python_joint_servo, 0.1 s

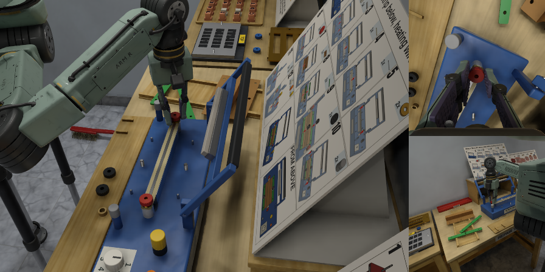R joints 72 86 -65 121 101 -113 -63, 601 -101 113, -1 1 -100, 92 39 0, 22. Torso joints 602. Base. Camera 793 -821 660, -13 76 -64, 99 14 -4
arm.servo_j([1.259, 1.497, -1.132, 2.117, 1.755, -1.980, -1.091])
arm.gripper.move(0.022)
torso.move(0.602)
base.move(0.000, 0.000, 0.000)

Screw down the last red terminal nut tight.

arm.servo_j([1.267, 1.511, -1.141, 2.119, 1.762, -1.962, -0.781])
arm.gripper.move(0.000)
